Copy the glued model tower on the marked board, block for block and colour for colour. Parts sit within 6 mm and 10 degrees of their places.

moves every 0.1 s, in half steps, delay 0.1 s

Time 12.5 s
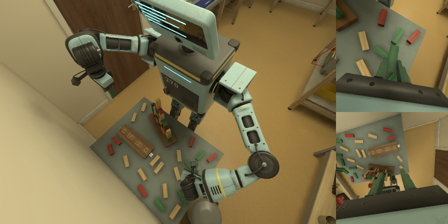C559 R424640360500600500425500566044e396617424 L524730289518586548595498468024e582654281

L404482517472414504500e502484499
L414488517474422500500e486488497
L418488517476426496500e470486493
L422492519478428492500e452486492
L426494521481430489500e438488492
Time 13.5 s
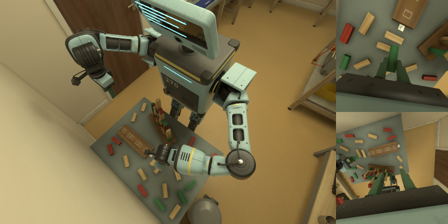C559 R424640360499600500425500566044e396617424 L478724301497600504536498593024e551646280

L419494547494408473500e365496541
L418494553499406472500
L419494559503406472500
L422496564509408473500
L423498566514408474500
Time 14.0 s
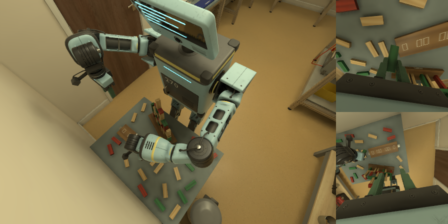C559 R424640360499600500425500566044e396617424 L458722315518598510460499591024e523648291

L424498567519406478500
L424500570521406482500
L426502569525406487500
L426502569526406493500
L427504568527406497500
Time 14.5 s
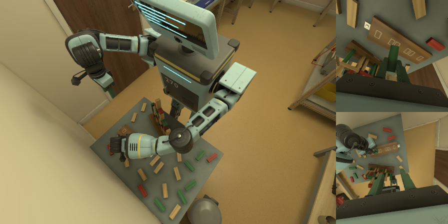C559 R424640360499600500425500566044e396617424 L437722333513588545404500527024e506657307

L429508567530406502500
L433512562529406508500
L435516558526408512500e538522471
L446520549521418515500e526508478
L458524539517432515500
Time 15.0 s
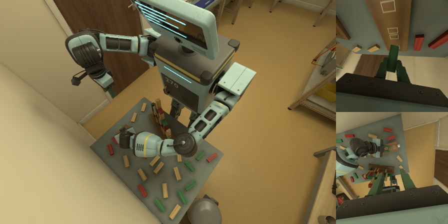C559 R424640360499600500425500566044e396617424 L419725351464574556417502444024e511665304

L471522528511456514500
L481522519505478508500
L491516508502492503500
hold
hold
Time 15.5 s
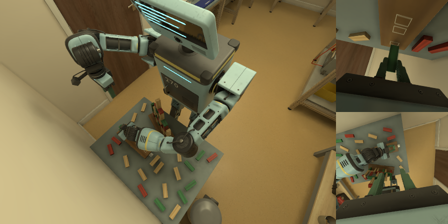C559 R424640360499600500425500566044e396617424 L412731356443567548436501423024e511665305

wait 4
L500502500
hold
hold
hold
L498504504
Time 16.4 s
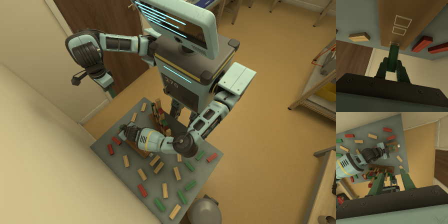C559 R424640360499600500425500566044e396617424 L413731356443567548436501423024e511666305

L495510508
L495514508
L497512502
L500508500
L502504499499498498520
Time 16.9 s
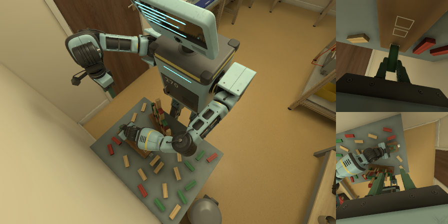C559 R424640360499600500425500566044e396617424 L412734357443567548436501423024e510668306

hold
L500500500500500500500
hold
hold
L500500500
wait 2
R501514480498522489500e503488505 L509468492
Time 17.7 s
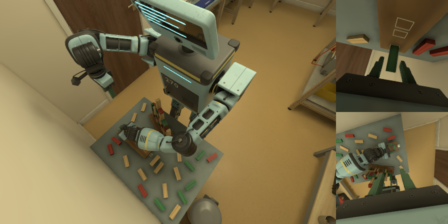C559 R424640360499600500425500566044e396617424 L412734357443567548436501423044e510668306

R501530457496548479500e506480506 L520436483500502500500
R499546439495570470500 L532426465498510497500
R501564428493584464500e490532492 L547438451495520492500
R499582420491588460500e483556492 L563450431490532488500
R498594418492588462500 L580462420485542488500
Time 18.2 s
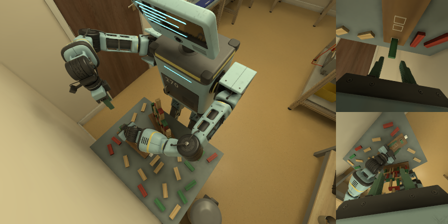C559 R424650348518598492465514593044e395618424 L419720351449570550431501427044e516658298

R497606421493582464500 L594476421484546486500
R497612426491574468500 L603484424482544487500
R496618434492566472500 L612494430482544490500
R494620439493560474500 L618502436483544492500
R495622444494556475500e501560490 L621506441483542492500
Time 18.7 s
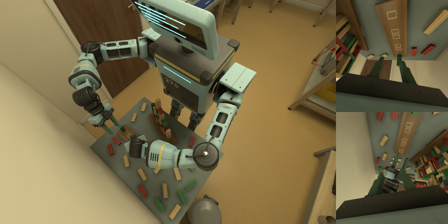C559 R423678328533588466540519590044e392636422 L444714330477582553409500459044e531652287

R496624450495552477500 L623510447481542493500
R497624454494548480500 L623510454481542496500
R496628460494546480500 L627516461482540497500
R496628464495544482500 L627518468482540497500
R495626470496542483500 L627520476480540499500
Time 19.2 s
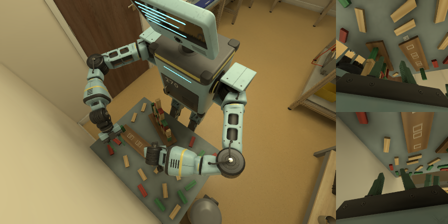C559 R422712314530579447580510560044e393653418 L477716317498590543400500495044e551647280

R498612478496534486500e519556481 L626524486481538500500
R499590487497526488500e519546485 L623528495485536503500
R500562493497518492500 L605528504488530503500
R500540496 L579522509489520502500
R500522500 L556518509494512499500
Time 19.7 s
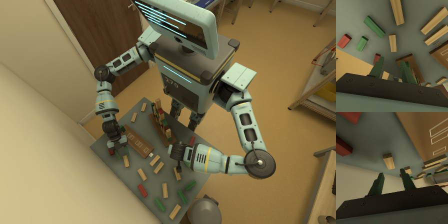C559 R421738309523575438594500535044e398668414 L509723314507596527404499528044e575645279

L536514508
L518506505
L507502503
hold
L500500500
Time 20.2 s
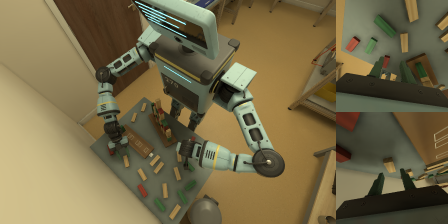C559 R421741309523575437594500534044e399669413 L518725316509597524406500533044e582647280

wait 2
R501516497
R500530496
R501534497500502500500
R499524498
R500516500
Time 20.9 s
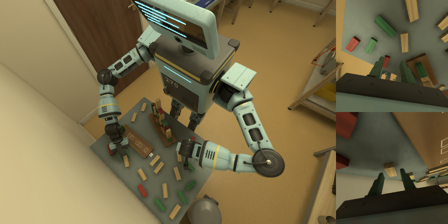C559 R421746308522575437594500534044e401672412 L518726316509597524406500533044e582647280

R500510500
hold
hold
R500500500500500500471
hold
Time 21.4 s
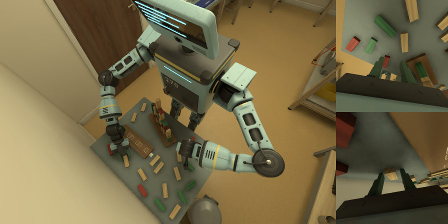C559 R420748308522575437594500533044e401674412 L518725316509597524406500533044e582647280

hold
hold
hold
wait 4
R497500499
hold
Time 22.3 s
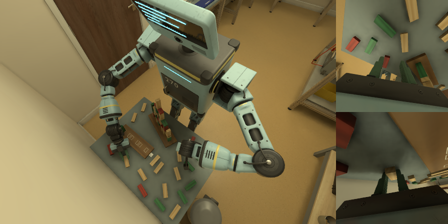C559 R420748308522575437594500533024e401674412 L518725316509597524406500533044e582647280

R500500500
hold
R500494500
R500470500
R501444502503498501500
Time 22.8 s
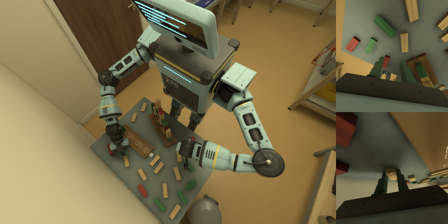C559 R420747308522575437594500533024e401674412 L518726316509597524406500533044e582647280

R503424515520492509500
R506418532542484518500
R511424557566476529500e503392446
R516442580583470540500
R515458590586468549500
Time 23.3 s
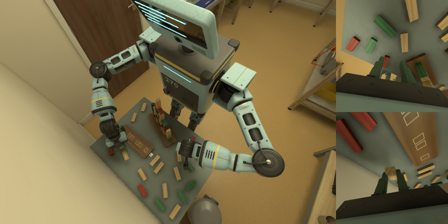C559 R422728317514594470589501546024e398655407 L518726316509597524406501533044e582647280

R514472593583468556500
R513488591581470560500
R511500583576470563500
R503514564563474557500
R495526548547478548500
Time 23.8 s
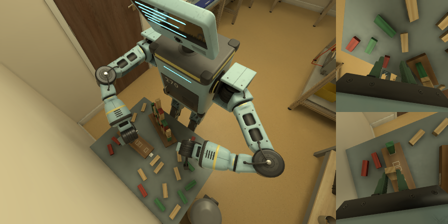C559 R425724340462585537571501570024e415641384 L518726316509597524406501533044e582647280

R490532533529486531500
R490528521515492516500
R492516510
R498508504
hold
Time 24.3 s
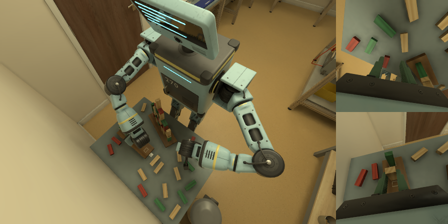C559 R423730347443567548565501576024e425648376 L518725316509597524406500533044e582647280

hold
R496506505
R494514509
R495516508
R499512503
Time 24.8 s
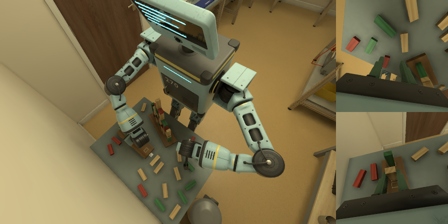C559 R422732348443567548565501576024e425649376 L518725316509597524406500533044e582647280

R500506500
R500504500500502500520
hold
R500502500
hold
